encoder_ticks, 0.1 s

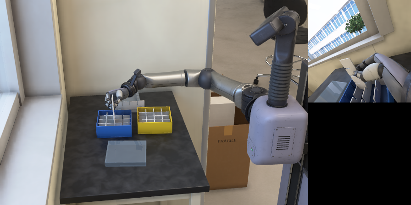R joints 87 68 94 75 -16 -43 3, 602 -230 102, 5 98 -21, 100 -5 1, 0, tips 13 34 104, 15 43 104, 5 43 105, -8 34 49. Torso joints 617. Base. Camera 559 1257 845, -7 -89 -44, -100 8 0
3036,2817,3116,2900,1869,1555,2087,0,13,34,104,15,43,104,5,43,105,-8,34,49,617,0,0,2048

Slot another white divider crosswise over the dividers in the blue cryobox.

3073,2818,3106,2902,1842,1548,2127,0,16,62,89,17,30,97,3,28,96,-8,35,47,617,0,0,2048
